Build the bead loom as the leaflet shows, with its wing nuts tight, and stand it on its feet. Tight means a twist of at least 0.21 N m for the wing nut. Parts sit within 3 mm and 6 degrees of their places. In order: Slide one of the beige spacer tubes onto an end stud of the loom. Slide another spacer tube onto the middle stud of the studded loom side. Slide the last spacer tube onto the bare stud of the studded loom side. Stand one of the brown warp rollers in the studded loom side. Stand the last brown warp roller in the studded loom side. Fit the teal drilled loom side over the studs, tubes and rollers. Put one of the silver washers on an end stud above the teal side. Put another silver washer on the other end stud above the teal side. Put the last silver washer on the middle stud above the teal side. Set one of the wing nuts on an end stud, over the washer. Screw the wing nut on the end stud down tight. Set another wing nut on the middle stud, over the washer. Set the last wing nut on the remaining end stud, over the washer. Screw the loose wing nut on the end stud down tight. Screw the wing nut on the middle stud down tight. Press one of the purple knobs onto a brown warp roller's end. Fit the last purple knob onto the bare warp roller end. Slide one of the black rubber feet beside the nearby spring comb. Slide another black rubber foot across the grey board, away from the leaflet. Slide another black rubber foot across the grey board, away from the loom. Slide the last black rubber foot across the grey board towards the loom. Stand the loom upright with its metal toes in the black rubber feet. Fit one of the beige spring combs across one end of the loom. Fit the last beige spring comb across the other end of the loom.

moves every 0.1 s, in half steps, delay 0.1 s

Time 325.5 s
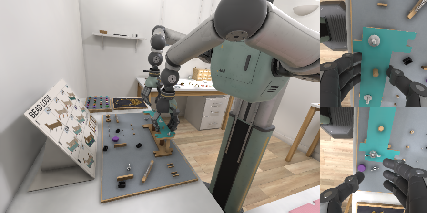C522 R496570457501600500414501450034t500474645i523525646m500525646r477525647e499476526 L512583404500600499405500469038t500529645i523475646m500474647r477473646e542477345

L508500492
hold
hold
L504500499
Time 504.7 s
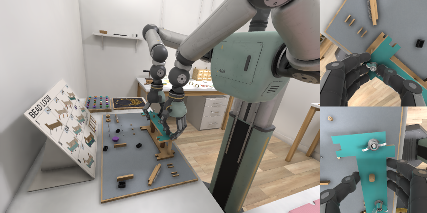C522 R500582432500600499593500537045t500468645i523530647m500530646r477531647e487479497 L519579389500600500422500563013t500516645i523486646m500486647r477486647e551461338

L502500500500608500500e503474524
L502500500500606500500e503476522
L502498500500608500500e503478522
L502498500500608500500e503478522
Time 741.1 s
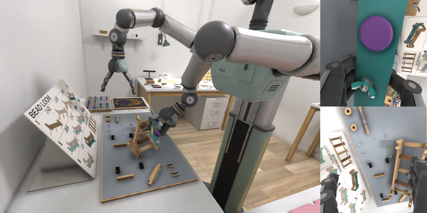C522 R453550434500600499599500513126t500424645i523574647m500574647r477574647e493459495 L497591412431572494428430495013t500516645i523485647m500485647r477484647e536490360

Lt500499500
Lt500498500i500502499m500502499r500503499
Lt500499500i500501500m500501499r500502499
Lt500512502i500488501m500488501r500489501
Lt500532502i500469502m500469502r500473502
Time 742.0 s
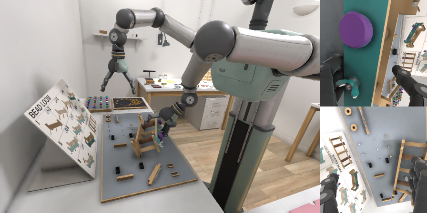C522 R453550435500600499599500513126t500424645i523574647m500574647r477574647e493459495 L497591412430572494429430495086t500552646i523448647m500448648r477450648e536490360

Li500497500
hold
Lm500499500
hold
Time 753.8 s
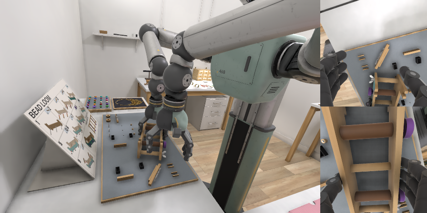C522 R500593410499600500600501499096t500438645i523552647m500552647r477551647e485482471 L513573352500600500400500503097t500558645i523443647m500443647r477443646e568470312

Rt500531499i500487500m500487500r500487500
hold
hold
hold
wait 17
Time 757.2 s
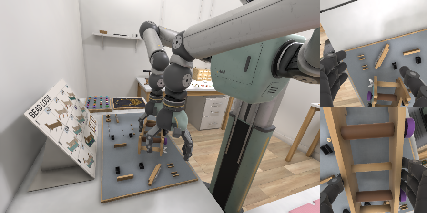C522 R500587410499600500600501499094t500441645i523553647m500553646r477552646e486479472 L513573352500600500400500503097t500558645i523443647m500443647r477443646e568470312

hold
hold
hold
hold
hold
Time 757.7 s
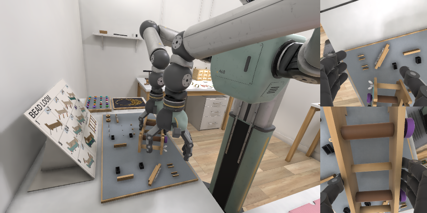C522 R500586410499600500600501499094t500441645i523553647m500553646r477552646e486478472 L513573352500600500400500503097t500558645i523443647m500443647r477443646e568470312

hold
hold
hold
hold
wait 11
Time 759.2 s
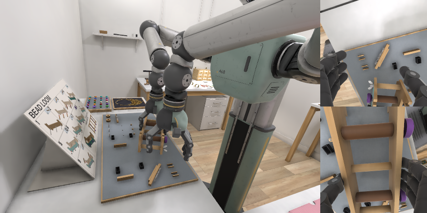C522 R500586410499600500600501499094t500441645i523553647m500553646r477552646e486478472 L513573352500600500400500503097t500558645i523443647m500443647r477443646e568470312

hold
hold
hold
hold
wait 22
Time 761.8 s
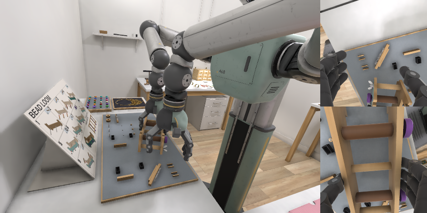C522 R500586410499600500600501499094t500441645i523553647m500553646r477552646e486478472 L513573352500600500400500503097t500558645i523443647m500443647r477443646e568470312

hold
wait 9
R485494489505500495500
R471490478510498492500
R465492471509494494500
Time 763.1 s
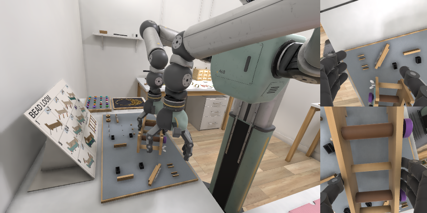C522 R497586408503600503600497499094t500441645i523553647m500553646r477553646e486478469 L513573353500600500400500503097t500558645i523443647m500443647r477443646e568470312

R465494473504488499500 L502500500
R468496474500484500500e507492466
R468496474500482500500
R464496475500484502500
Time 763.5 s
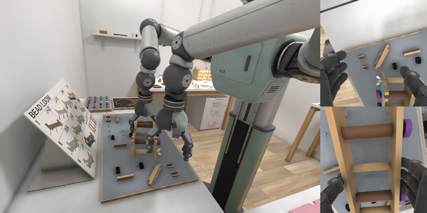C522 R489586402504600506599496510094t500441645i523553647m500553646r477553646e488477462 L513573352500600500400500503097t500558645i523443647m500443647r477443646e567470312

R463496473500484500500
R463496473500484500500
R464496475500484502500
R465496473500484502500
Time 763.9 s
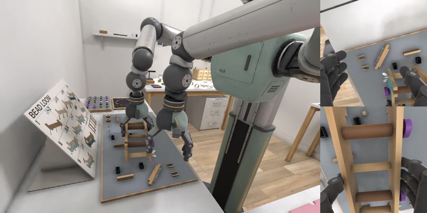C522 R482586396503600506598496521094t500441645i523553647m500553646r477553646e489477457 L513574352500600500400500503097t500558645i523443647m500443647r477443646e567470312

R467496472500484500500
R468496476500484500500
R471496480500486502500
R483502487500492502500
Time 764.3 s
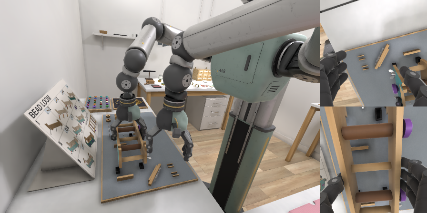C522 R474586390503600507594495533094t500441645i523553647m500553646r477553646e491478450 L513573352500600500400500503097t500558645i523443647m500443647r477443646e567470312

R495506497
R500508502
R500506502
hold
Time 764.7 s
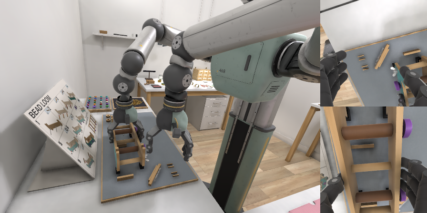C522 R472588389502600507594496535094t500441645i523553647m500553646r477553646e492480446 L513573352500600500400500503097t500558645i523443647m500443647r477443646e567470312

hold
hold
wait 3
R503498503500498500500
R503500505
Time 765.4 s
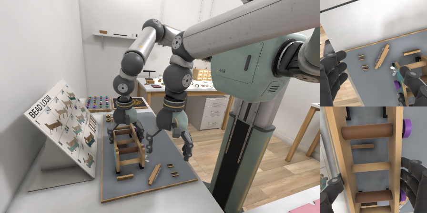C522 R472588389502600507594496535094t500441645i523553647m500553646r477553646e492480446 L513573352500600500400500503097t500558645i523443647m500443647r477443646e567470312

hold
R503496503500500502500
hold
hold
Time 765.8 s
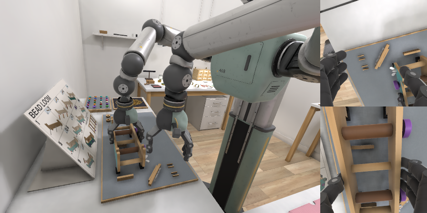C522 R472589389501600507593496536094t500441645i523553647m500553646r477553646e492480447 L513573352500600500400500503097t500558645i523443647m500443647r477443646e567470312

hold
R502496500
hold
R504498501
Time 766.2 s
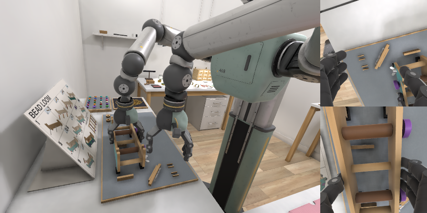C522 R472589389501600507593496536094t500441645i523553647m500553646r477553646e492480446 L513573352500600500400500503097t500558645i523443647m500443647r477443646e567470312

hold
R502496502
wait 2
R501494504
hold
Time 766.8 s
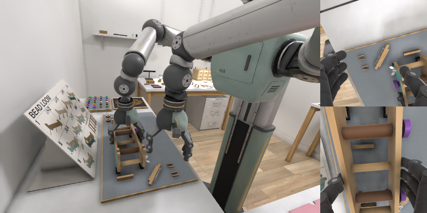C522 R472589389501600507593496536094t500441645i523553647m500553646r477553646e492481446 L513573352500600500400500503097t500558645i523443647m500443647r477443646e567470312

hold
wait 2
R502498502
R501500504
R501502504
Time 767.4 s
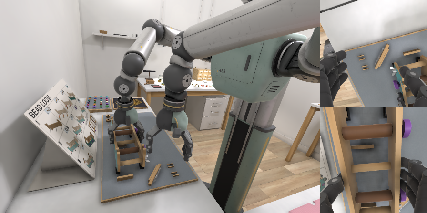C522 R472589389501600507593496536094t500441645i523553647m500553646r477553646e492480447 L513573352500600500400500503097t500558645i523443647m500443647r477443646e567470312

R502502502
R504502501
R502502502
hold
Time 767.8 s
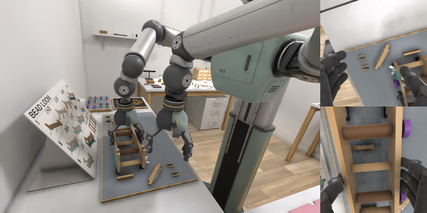C522 R472591389501600507593496536094t500441645i523553647m500553646r477553646e492481446 L513573352500600500400500503097t500558645i523443647m500443647r477443646e567470312

R502496502
hold
hold
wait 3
R502500502
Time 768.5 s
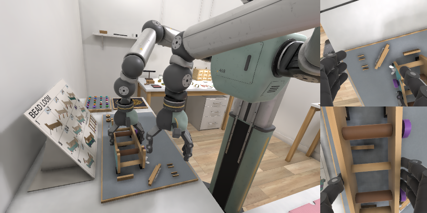C522 R472591389501600507593496536094t500441645i523553647m500553646r477553646e492482446 L513573352500600500400500503097t500558645i523443647m500443647r477443646e567470312

R502502502
R502502502
R502502502
R502504502
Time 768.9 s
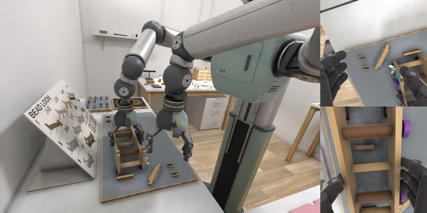C522 R472592389501600507593496536094t500441645i523553647m500553646r477553646e492482446 L513573352500600500400500503097t500558645i523443647m500443647r477443646e567470312

R503506503
R503508503
R503510503
R503512503500500500500t500528500
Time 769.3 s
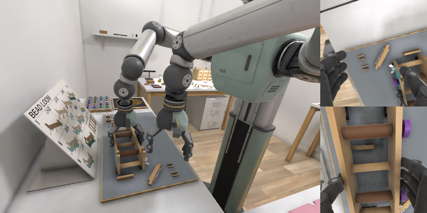C522 R472592389501600507593496536094t500441645i523553646m500553646r477553646e492483446 L513573352500600500400500503097t500558645i523443647m500443647r477443646e567470312

R503514503
hold
R503514503
hold
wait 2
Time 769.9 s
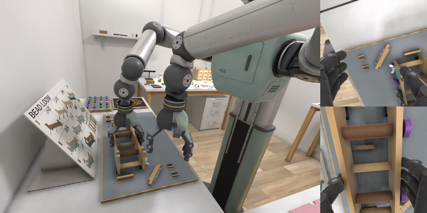C522 R472592389501600507593497536094t500442645i523553646m500553646r477553646e492483446 L513573352500600500400500503097t500558645i523443647m500443647r477443646e567470312

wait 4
R503514503
R502516502
R502518502
R505520503
hold
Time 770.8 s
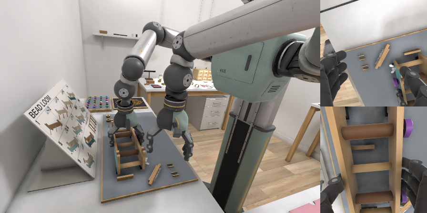C522 R472593389501600507593497536094t500442645i523553646m500553646r477553646e492483445 L513573353500600500400500503097t500558645i523443647m500443647r477443646e567470312

hold
R503512503
R503504503
R503498503
R502494502
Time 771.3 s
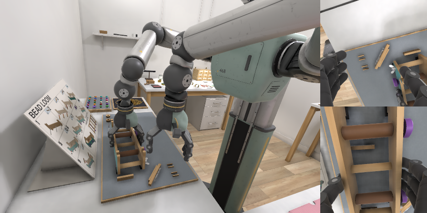C522 R472593389501600507593497536094t500442645i523553646m500553646r477553646e492483446 L513574352500600500400500503097t500558645i523443647m500443647r477443646e567470312

R503488503
R503484503
R503484503
R504486501
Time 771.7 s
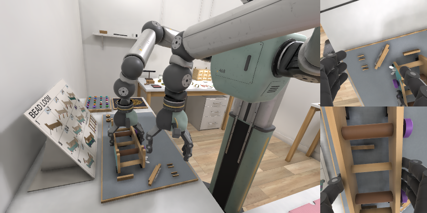C522 R472591389501600507593496536094t500442645i523553646m500553646r477553646e492482446 L513573352500600500400500503097t500558645i523443647m500443647r477443646e567470312

R502490502
hold
hold
hold
hold
